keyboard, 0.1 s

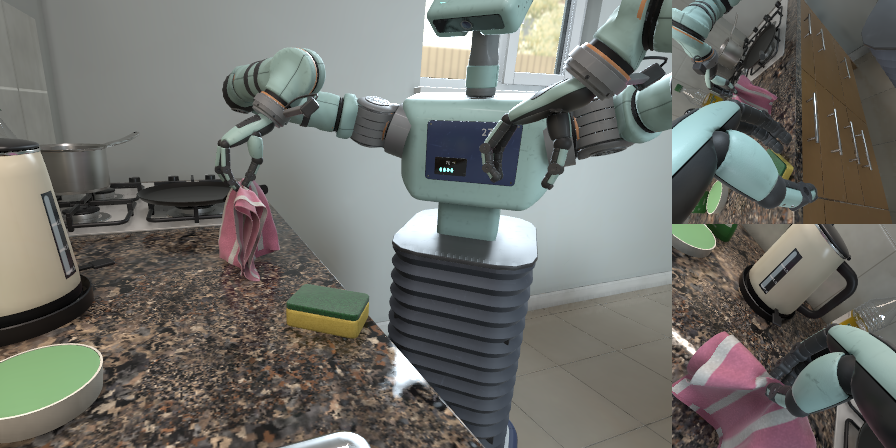R -151 121 644, -1 100 -1, -94 -1 -34, 1, tips 13 35 102, 18 48 104, 3 49 104. L 230 73 486, -7 100 -3, 78 3 -62, 45, tips 13 -11 105, 18 -69 105, 4 -68 106. Camera 266, 1 28 96, 100 -2 0

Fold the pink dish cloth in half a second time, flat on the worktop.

R> d14 r4 w4 x1
